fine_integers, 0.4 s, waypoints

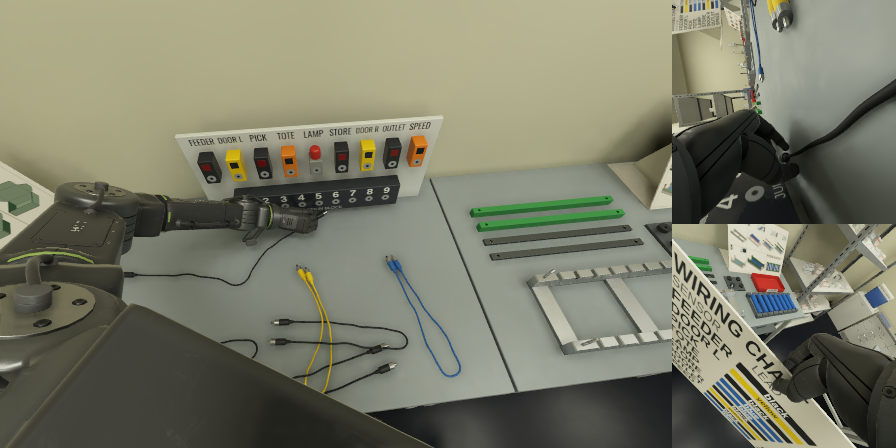R 288 -727 1273, -16 11 -98, 83 -52 -19, 0, tips 12 33 104, 17 43 105, 3 43 104, -9 40 102, -23 41 92. L 539 288 861, 74 -3 -67, 2 100 -3, 11, tips 12 -23 105, 12 -56 105, 6 -37 62, -8 -34 56, -18 -33 50. Base. Head 23 54. Camera 119 26 1533, 53 23 -81, 39 -92 0
28784,-72663,127252,-25938,-14383,1294,0,1221,3342,10370,1733,4346,10481,321,4257,10383,-927,4047,10185,-2313,4103,9162,53915,28762,86077,26,23059,-440,1090,1204,-2307,10463,1249,-5620,10512,569,-3694,6206,-831,-3385,5590,-1796,-3261,5007,0,0,0,4005,9509

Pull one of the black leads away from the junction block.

28770,-72639,127354,-25944,-14385,1291,0,1122,6251,8762,1564,2226,9254,395,3674,10044,-872,3497,9892,-2323,4104,9161,53904,28771,86075,23,23060,-451,31,1304,-3012,10460,1323,-4985,10515,566,-3693,6212,-834,-3387,5603,-1754,-3277,4921,2,-12,-5,4000,9509
